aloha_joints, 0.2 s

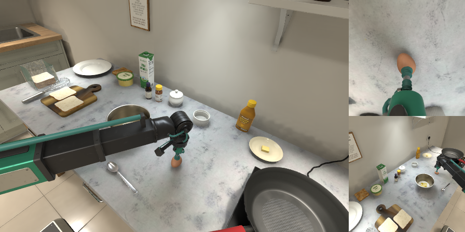R joints 30 91 116 137 0 -91 -30, 682 -371 39, 0 0 -100, 0 100 0, 0. Torso joints 580. Camera 282 -612 650, 64 43 -64, 60 -80 6
[0.531, 1.587, 0.116, 0.137, 0.000, -1.587, -0.530, 0.00, 0.580]

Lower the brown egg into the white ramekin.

[0.527, 1.607, 0.118, 0.139, 0.000, -1.606, -0.526, 0.00, 0.580]
